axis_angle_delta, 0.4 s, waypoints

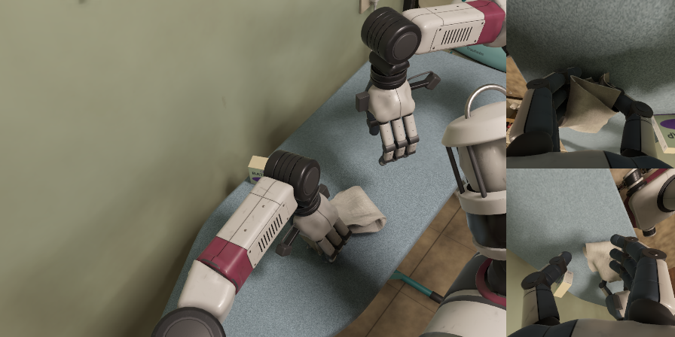R 521 -201 1033, -5 2 -100, -87 50 5, 59, tips 0 -39 145, 23 38 147, 0 38 147, -23 38 147. L 534 -17 900, -11 -18 -98, 99 -1 -11, 30, tips 0 26 144, 23 -22 146, 0 -22 146, -23 -22 146. Camera 191 434 1796, 49 -43 -76, -75 -65 -11

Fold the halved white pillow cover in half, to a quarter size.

right position: 0.0 0.0 0.0; gripper: 6.0; thumb: 0.0 0.0 0.0; index: 0.0 0.0 0.0; middle: 0.0 0.0 0.0; ring: 0.0 0.0 0.0
left position: 0.2 0.2 0.0; rotation: -0.88 0.48 0.00 12.3; gripper: 3.1; thumb: 0.0 0.1 0.0; index: 0.0 0.0 0.0; middle: 0.0 0.0 0.0; ring: 0.0 0.1 0.0
